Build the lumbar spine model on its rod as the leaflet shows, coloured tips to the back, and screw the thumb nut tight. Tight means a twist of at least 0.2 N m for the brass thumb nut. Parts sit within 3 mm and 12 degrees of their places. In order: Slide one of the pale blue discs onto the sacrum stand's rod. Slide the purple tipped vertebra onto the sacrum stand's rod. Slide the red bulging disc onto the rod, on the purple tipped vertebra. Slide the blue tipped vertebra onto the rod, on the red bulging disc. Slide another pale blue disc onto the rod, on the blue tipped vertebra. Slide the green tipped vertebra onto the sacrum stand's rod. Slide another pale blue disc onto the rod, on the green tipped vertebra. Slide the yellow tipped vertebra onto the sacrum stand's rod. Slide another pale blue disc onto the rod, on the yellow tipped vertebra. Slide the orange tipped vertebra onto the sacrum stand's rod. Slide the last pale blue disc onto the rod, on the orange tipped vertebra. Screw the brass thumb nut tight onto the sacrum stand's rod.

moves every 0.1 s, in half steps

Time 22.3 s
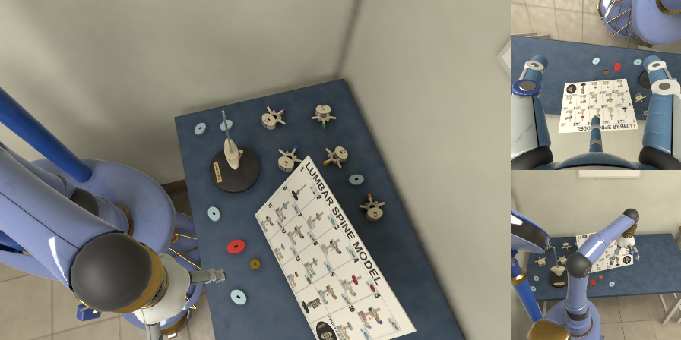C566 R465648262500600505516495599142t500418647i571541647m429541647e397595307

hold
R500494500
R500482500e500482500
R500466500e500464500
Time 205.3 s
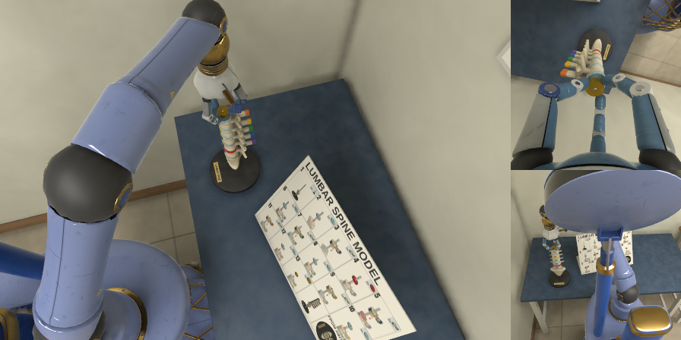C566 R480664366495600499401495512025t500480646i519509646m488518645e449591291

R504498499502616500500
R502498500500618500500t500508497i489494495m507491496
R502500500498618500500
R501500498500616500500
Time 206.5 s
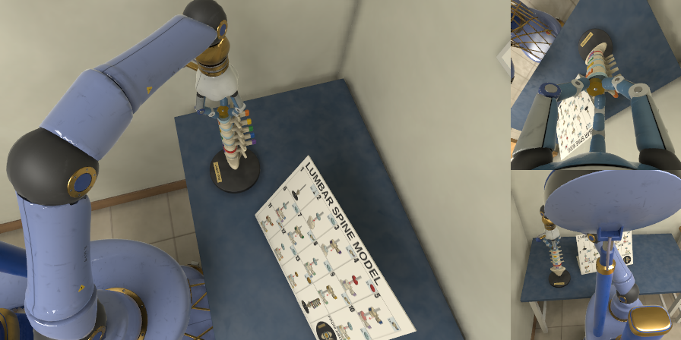C566 R478664365504600503592495539022t500481646i516510646m489514645e438589295

R496500499500616500500
R496500499500616500500
R496500499500616500500m507487494
R494500501500614500500
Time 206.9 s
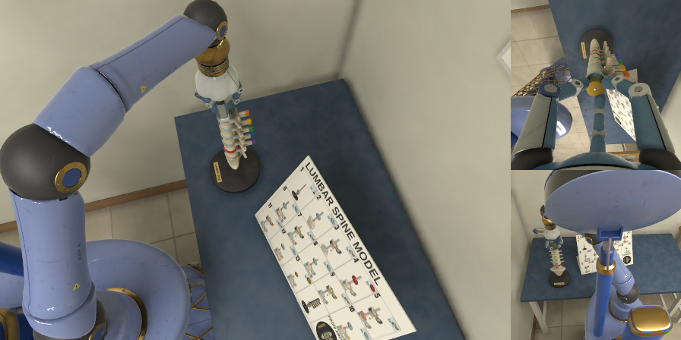C566 R477664366505600499589495454022t500480646i517509646m489514644e435590297

R494500501500614500500
R495500503500614500500
R497500503500614500500m506486495
R497500503500614500500e479506515
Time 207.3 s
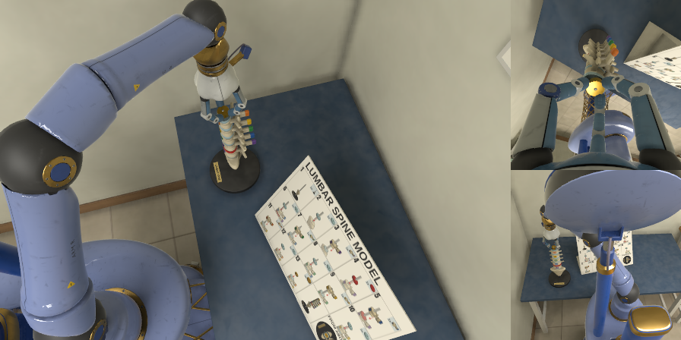C566 R478664367503600496523495403022t500480646i517509646m489514644e432590299

R499500502500608500500
R499500504500568500500
hold
R499500502
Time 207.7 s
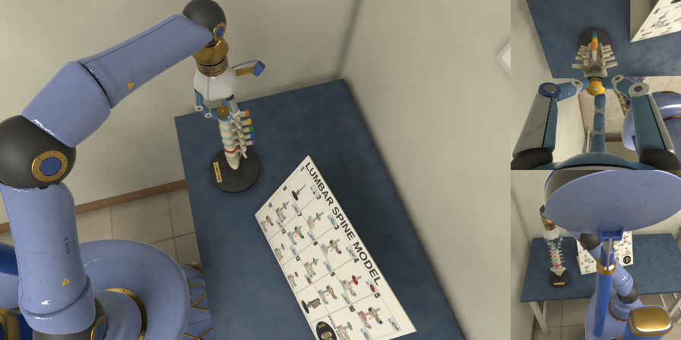C566 R479664367500600495472495404022t500480646i517508646m490514645e429591301

R499500502500500500500
Ri489492495m505485495
R500500500
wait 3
R500500500i489494495m504485495
hold
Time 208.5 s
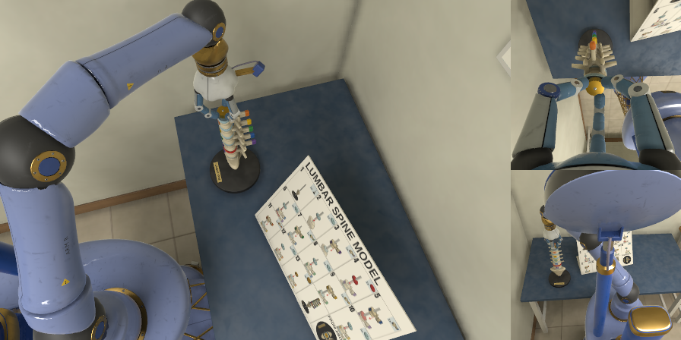C566 R479664367500600495471495404022t500479646i517508646m489513645e429591301

hold
hold
Ri491494495m505487495
R500500502500494500500t500505498i495497498m503495498
R501500504500482500500t500499500i500500501m499500500
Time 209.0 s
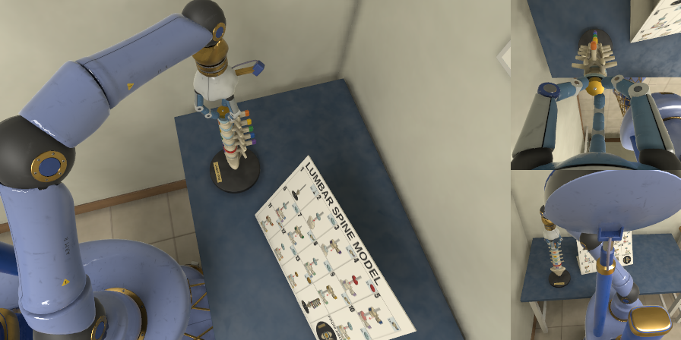C566 R479664367500600495475495403023t500479646i517509646m489514645e429591301

R499500504500446500500i501500500m499500500
R499500502500408502500t500498500i502500500m499500500
R500502502500392502500t500497500i502499499m499500500
R500502500500388500500t500496500i502500499m498501500
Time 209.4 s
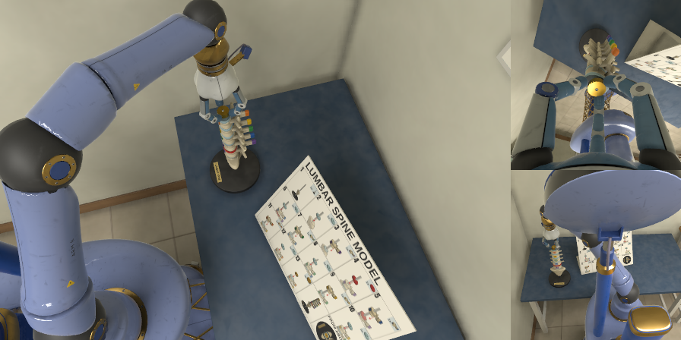C566 R477664367503600496542495409029t500476646i520510647m486514646e432590300

R500500500500388500500i504502499m493501500
R500500500500390500500i503503500m491500501
R502500500500388500500m493499501
R500498498500390500500m496499501
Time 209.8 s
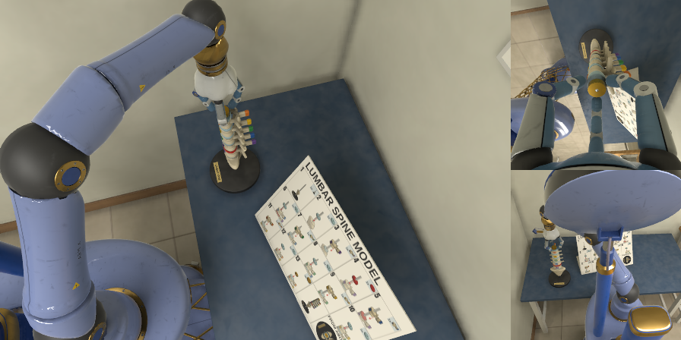C566 R477664366505600499596495472036t500474646i523513646m478514646e435590297

R500498498500390502500
R502498500500390502500t500503500i498499500m501498500
R502500500500388500500t500508500i493496500m506496500
R502500500500398500500t500511500i490494500m510494500
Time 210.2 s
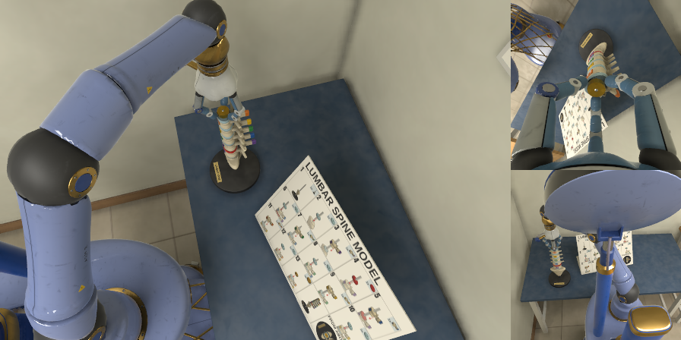C566 R477664364504600503585495552029t500479647i521512647m480511647e439589295

R500500500500436500500t500501499i498499499m501500499
R500500498500478500500t500502497i493495495m505497496
Rt500504496i492493494m506497495
Rt500505498i490493495m507496497
Rt500505498i489493495m508496497
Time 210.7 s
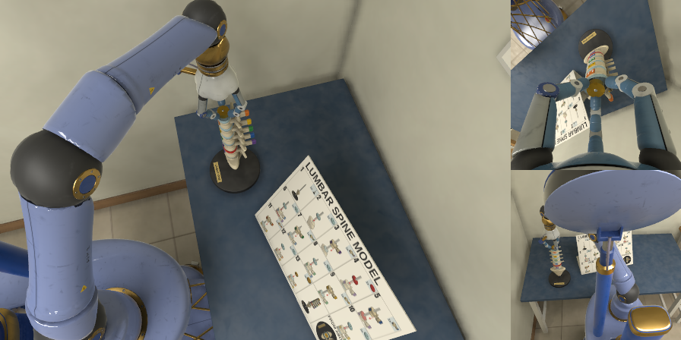C566 R478665364503600504574495567027t500480645i520513647m482510645e440589294

Rt500506498i488492494m509496496
R500498498500502500500t500507497i487491493m510495495
R500498500500518500500t500508497i489492495m510494495
R500498500500538500500t500507498i490494496m509495496
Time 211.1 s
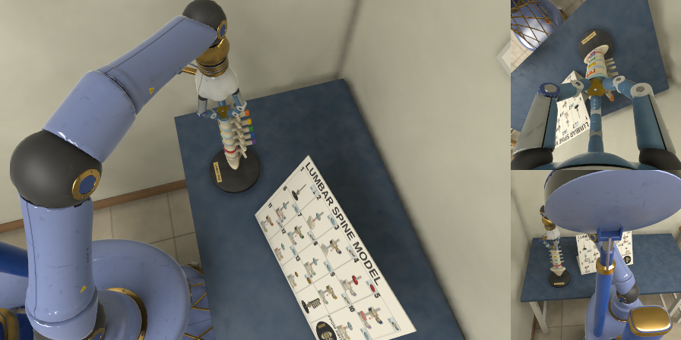C566 R478664364503600504578495563021t500482645i517510645m485509644e440589295

R500498500500546500500m508494496
R498500500500546500500t500508497m507493496
R498500500500546500500t500510496i486495494m509490495
R498500500500546500500t500511495i484494493m511488493
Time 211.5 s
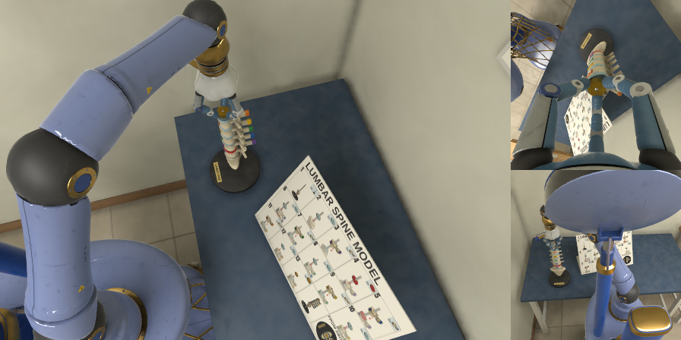C566 R477664364504600503594495533022t500482646i518509646m485511645e439589295

R499500502500546500500t500513493i482493491m512487491
R499500502500546500500t500512494
R500500500500546500500i483493491m512486491
R500500500500544500500
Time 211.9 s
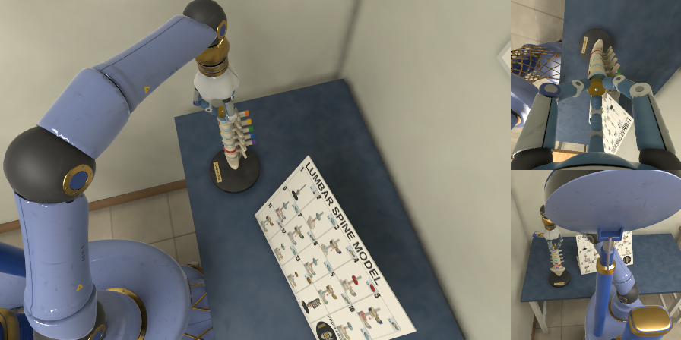C566 R477664365504600501600496498022t500482645i517510646m485510645e438590296

R498500500500546500500
R498500500500542500500
R498500500500526500500t500512494i483494492
hold
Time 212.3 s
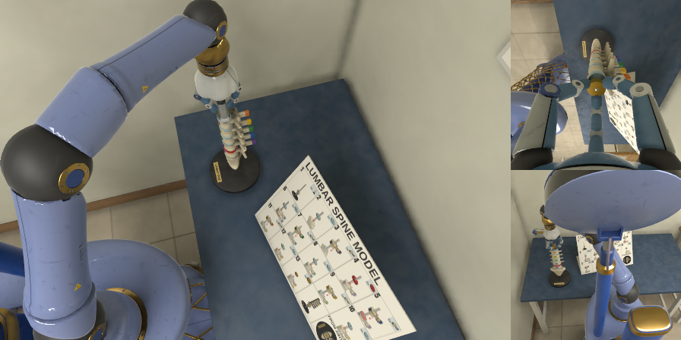C566 R477664365504600500595496471022t500482645i517510645m485510645e437590297

hold
R500498500500518500500m511486491
R500498500500536500500
R498500500500542500500e487502507
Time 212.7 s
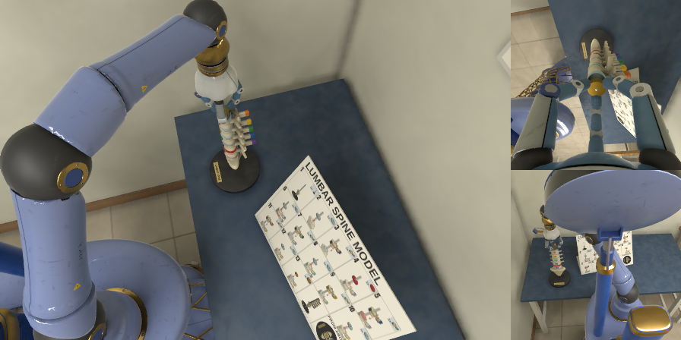C566 R477664366504600499591496458022t500482645i517510645m485510645e436590297

R498500500500542500500
R498498500500542500500
R500500500500542500500i482494492m511485492
R500500500500542498500
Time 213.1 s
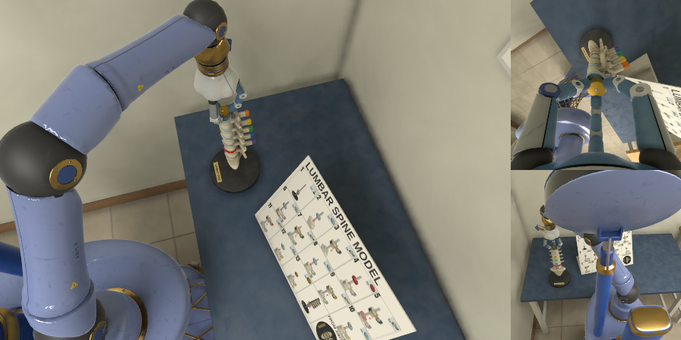C566 R477664366504600498573496432022t500482645i517510646m484509645e434590298

R500500500500542500500
R498500500500540500500
R498500500500538500500
R498500500500524500500
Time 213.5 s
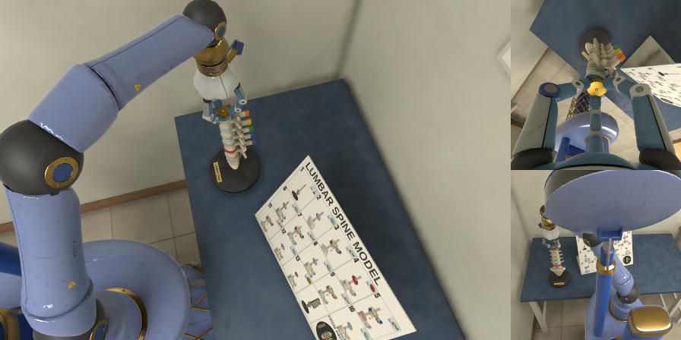C566 R477664367503600497549496413022t500482645i517511646m484509645e433590299

hold
hold
R500500500500518500500
R500500500500536500500
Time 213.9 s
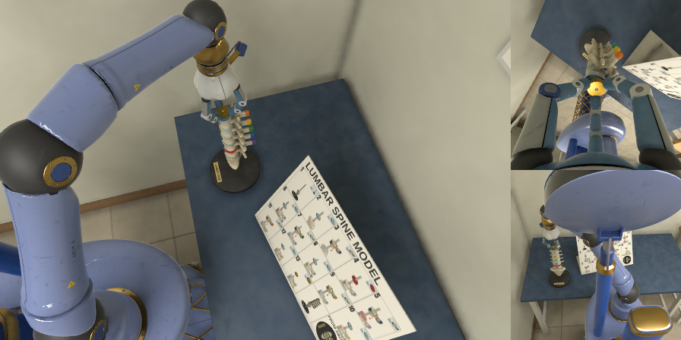C566 R478664367503600497541496409022t500482645i517511646m484509645e432590299

R498500500500542500500
R498500500500542500500
R500500500500542500500
R500500500500542500500
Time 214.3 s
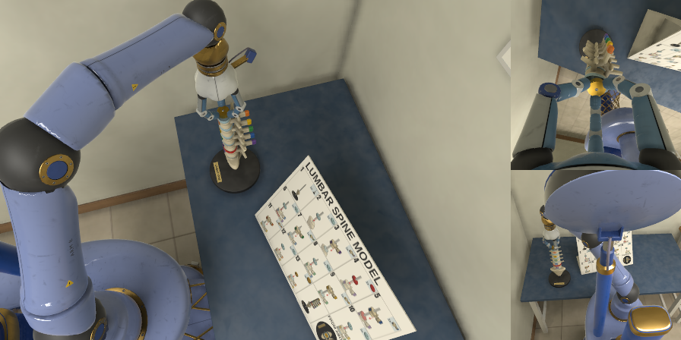C566 R478664367502600496512496401022t500482645i517511646m484508645e431591300

R500500500500542500500
R500500500500542500500
R498500500500542500500
R498500500500538500500
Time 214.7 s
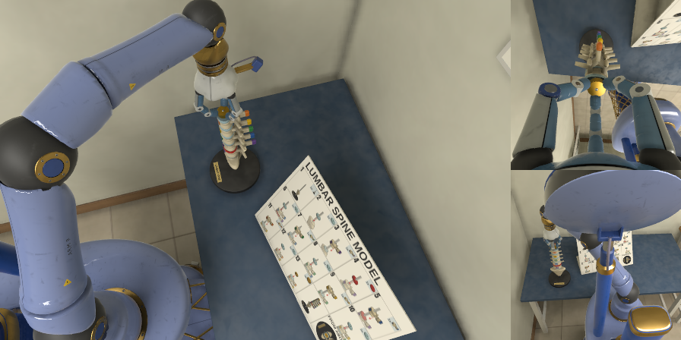C566 R478664367501600496480496402022t500482645i517511646m484508645e430591301

R500500500500524500500
Rt500513494i483495492
hold
hold
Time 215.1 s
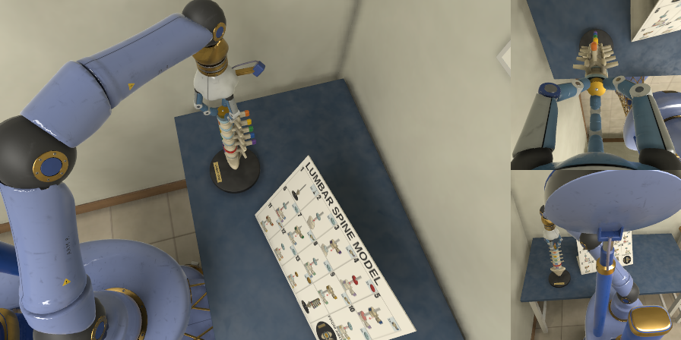C566 R479664367500600496470496405022t500482645i517511646m484508645e430591301

R500500500500496500500t500507497i491497496m506493496
R500500500500484500500t500499500i500499500m501500500
R500500500500448500500i501500500m499500500
R500500500500414500500t500499500i501501500m499501500
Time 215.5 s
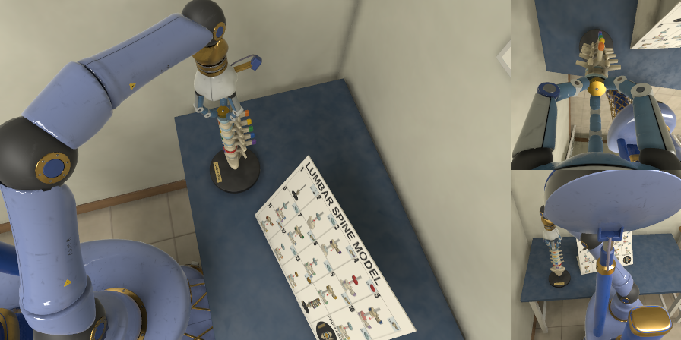C566 R478664367501600496498496400025t500480645i518513646m483508645e430591300

R500500500500400500500t500498500i502500500m498501500
R500500500500396500500t500497500i502500500m498502500
R501498498500394500500
R501498498500396500500t500501501i499498500m500501501
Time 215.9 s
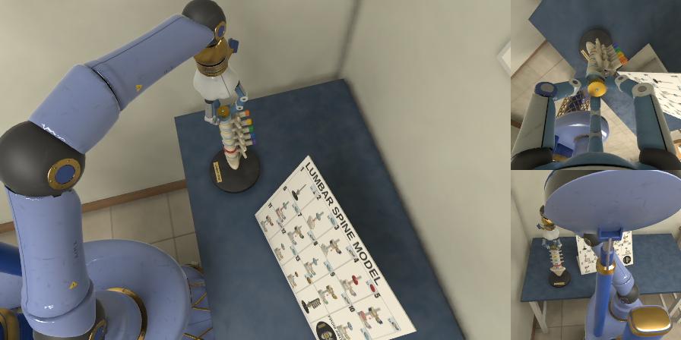C566 R477664366504600498570495429030t500477645i520513646m481510645e434590298

R500500500500396500500t500507501i493495500m506498501
R500500500500402500500t500500501i498498499m501500500
R500498500500440500500t500504498i492495496m507496497
R500500500500478500500t500509495i485491492m514493493
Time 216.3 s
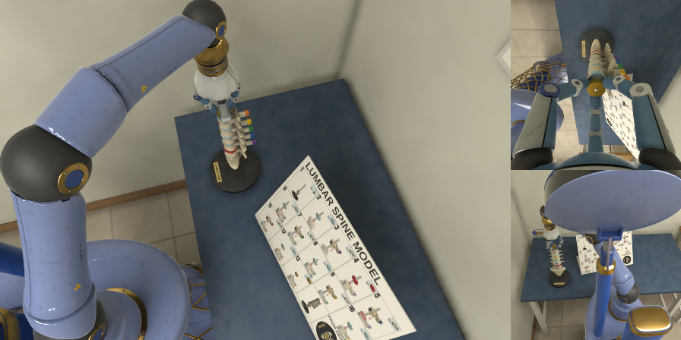C566 R477664366505600500597495478024t500481646i517510646m482509646e436590296

Rt500513493i482489490m518491490
hold
Rt500511495
Rt500510495
R500498500500504500500m518493491
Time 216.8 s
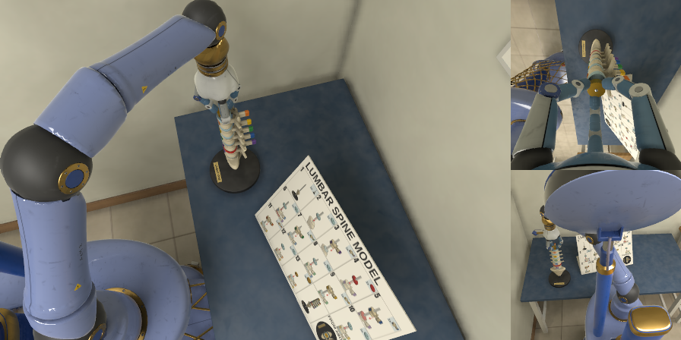C566 R477665366505600500597495478021t500482645i516510645m483508645e436590296

R500498500500520500500
R498498500500536500500
R498498500500544502500
R498498500500546502500i481493490m516490491
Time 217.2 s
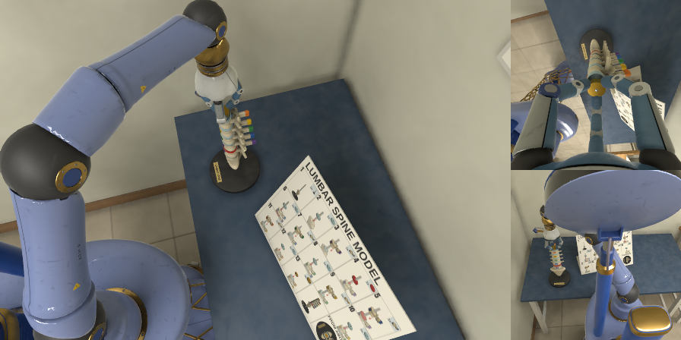C566 R477665366504600499588496453021t500482645i518507645m485511645e436590297

R500498500500546500500
R500498500500546500500i479496490m514487491
R500498500500546500500
R500498500500544500500i478499490m512484491
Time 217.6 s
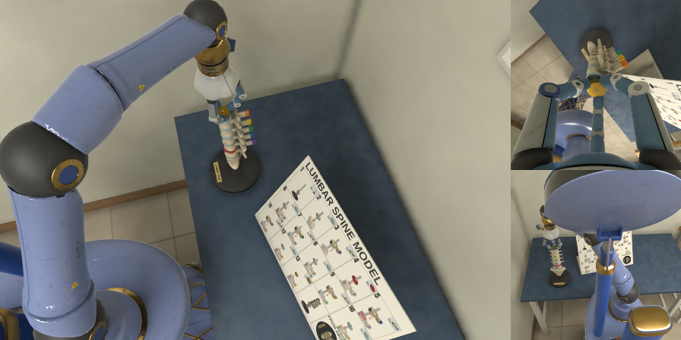C566 R477664367504600498567496426022t500482645i518504645m486514645e435590298

R498498499500534500500
R498498499500522500500i478502491m511481491
R496498499500516500500m510480491
R496498499500516500500
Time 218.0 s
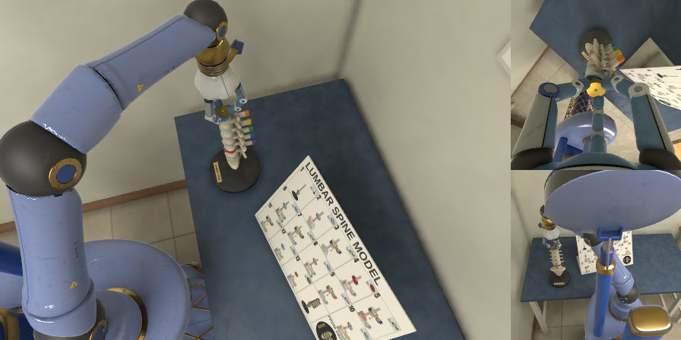C566 R478664367503600497553496415021t500482645i516508645m486513645e434590298

R496500501500516500500m509479490
R496500501498516500500e492502508
R496498501498516500500
R496498501500514500500i481498491m510479490
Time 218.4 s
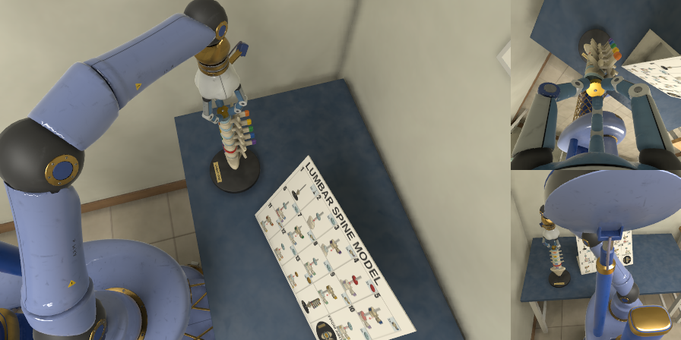C566 R478664367503600496543495410021t500481645i515509645m485512645e433590299

R496500501500514500500
R496500501500516500500
R494498501500516500500
R494498501500514500500
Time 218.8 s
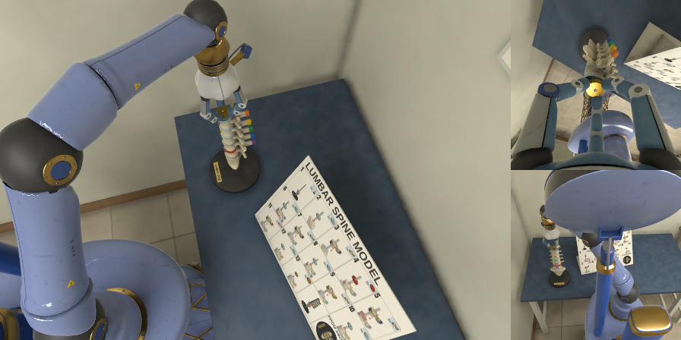C566 R478664367503600496532495405021t500481645i515510645m484511645e432590300

hold
hold
R496500501500502502500
Ri484496492m511480489
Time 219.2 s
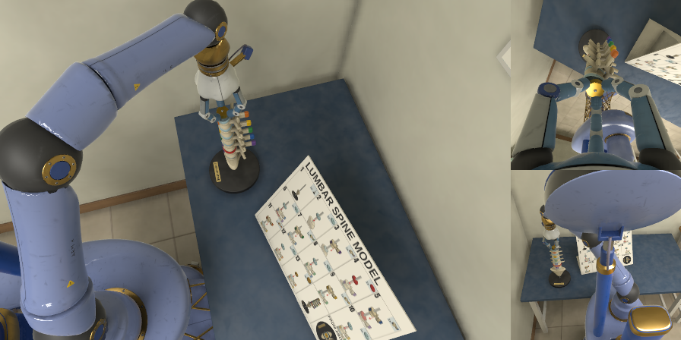C566 R478664367502600496530495405021t500481645i514510645m483511646e432590300

R497498503500500500500
R498500500
hold
hold
hold
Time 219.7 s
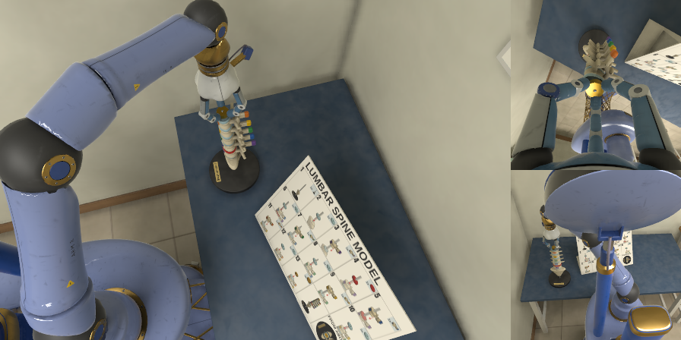C566 R478664367502600496530495405021t500481645i514510645m483510645e432590300

R497498503500494500500t500510496i487496494m511484491
R497498503500484500500t500504499i494499498m505493497
R497498503500456500500t500499500i501500500m500500501
R496498501500426500500t500499500i501500500m499500500
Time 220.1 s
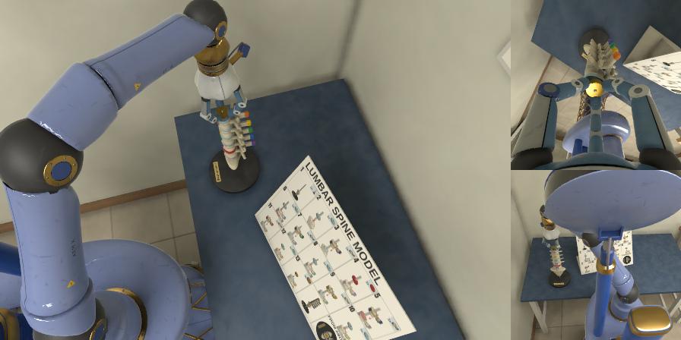C566 R478664367503600496544495411024t500480646i514512645m482510646e433590299

R498500500500414500500t500498500i502500500m499501500
R500500500500412500500t500500501i500496500m503499499
R500500500500412502500t500507498i492491496m512494496
R500500498500420502500t500513494i484488490m519490490
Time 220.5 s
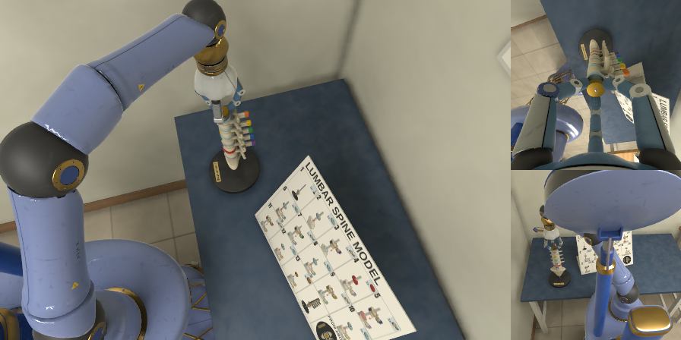C566 R477664366505600499590495457024t500480646i516511646m482510646e435590297

R500500500500450500500t500514493i482487489m520489489
Rt500514493m520492489
Ri485485490m521494490
hold
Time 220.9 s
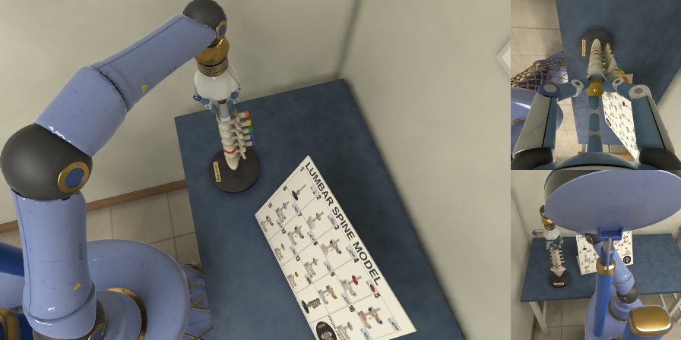C566 R477664365505600500597495478021t500481645i513512645m482507645e436590297

Rm521495490
R500498500i486484490
R500498500500502500500
R500498500500518500500
R500498500500536500500i486484490m522496490
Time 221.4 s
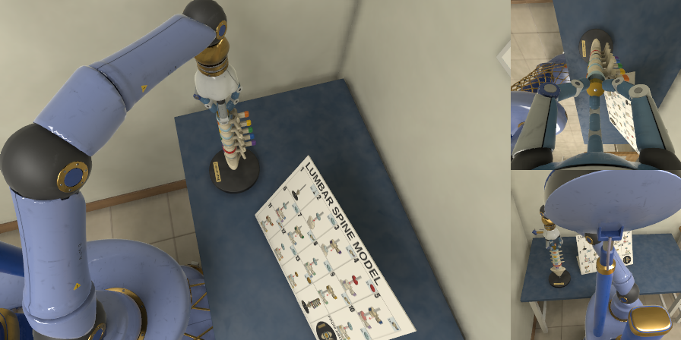C566 R477664366505600499595495468021t500481645i515511645m483508645e436590297

R500498500500544500500
R499498502500546500500
R500500502500546500500i482486489m518492490
R500500502500546500500
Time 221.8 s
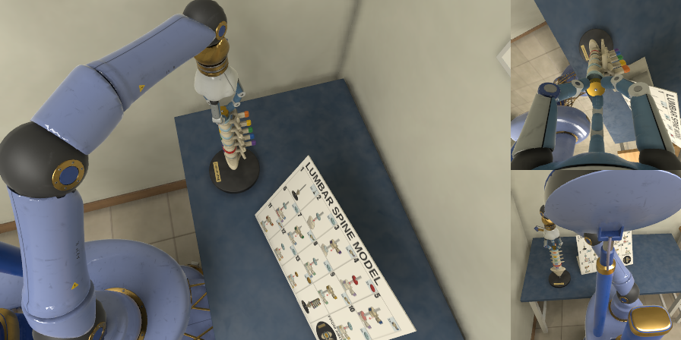C566 R477664366504600498578496438021t500481645i517507645m486512646e435590298

R500498502500546500500t500513494i480490489m516488490
R499498502500546500500
R499500502500546500500i479494489m514484490
R498500500500546500500
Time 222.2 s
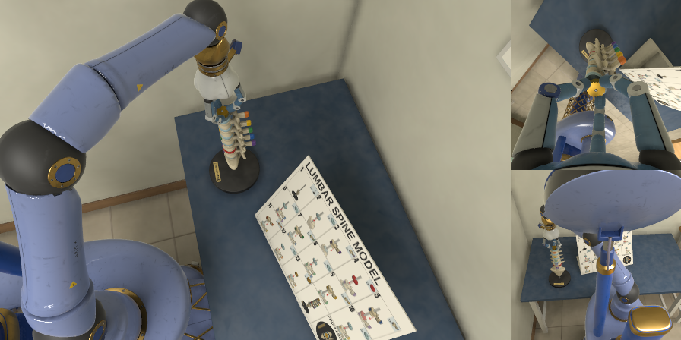C566 R477664367503600497553496415021t500482645i518504645m488515645e434590299

R500498500500546498500i478497489m512480489
R500498502500544498500i477498489m511479489
R499498502500528500500i477499489m511478489
hold
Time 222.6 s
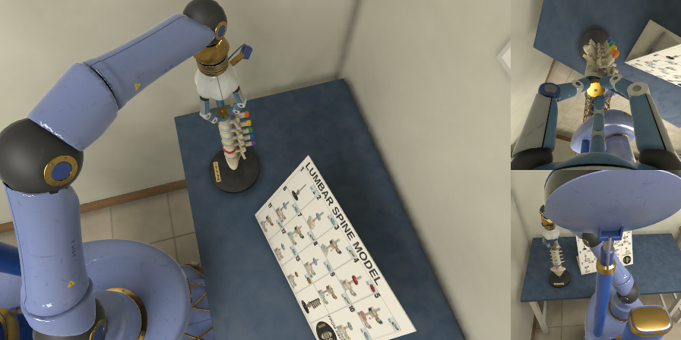C566 R478664367502600496530495405021t500482645i517506645m486514646e433590299

Rt501512494i477499489m512477489
hold
R500500500500500500500t501512494i477499489m512476488
hold
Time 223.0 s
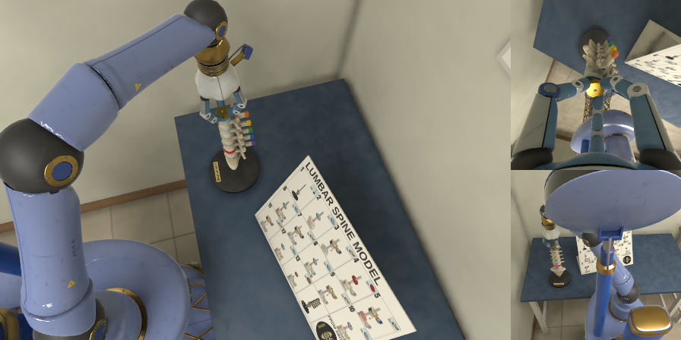C566 R478664367502600496531495405021t500481645i515507645m484512646e433590299

Rt501512494i478500489m512476488
hold
Rt501511495i482499491m512481490
R494500501500498500500t500505498i493499497m506493496
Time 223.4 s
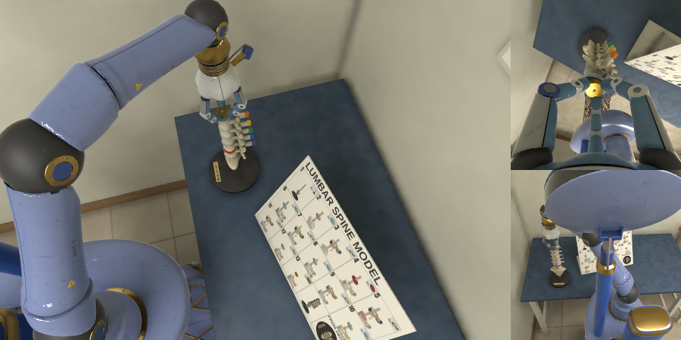C566 R478664367503600496531495405021t500481645i513509645m482511646e433590299

R495500503500490500500t500499500i501499500m501501500
R494500501500464500500i502499500m500501500
R496500501500432500500t500498500i502499500m499501500
R498500500500416500500t500498500i501499500m498501500
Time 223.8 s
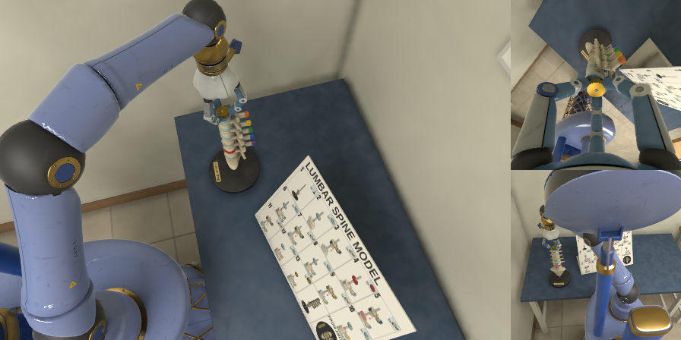C566 R477664367504600497563495422026t500479645i517511646m482513646e434590299

R500500500500414500500t500499501i502500501m500498500
R500500498500414500500t500504501m503496500
R500500498500416502500t500508501
R502500500500444502500t500502498i493496497m506496497
